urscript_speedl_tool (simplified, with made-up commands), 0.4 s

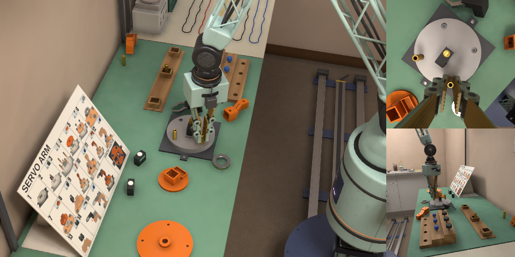R 75 1268 1247, -1 100 0, 95 1 31, 12. Base. Camera 1339, 3 71 71, 100 -4 0

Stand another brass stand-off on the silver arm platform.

speedl(in_tool([0.000, 0.000, 0.004, 0.00, 0.00, 0.00]), a=5)
rq_move(217)
set_base([0.000, 0.000, 0.000])
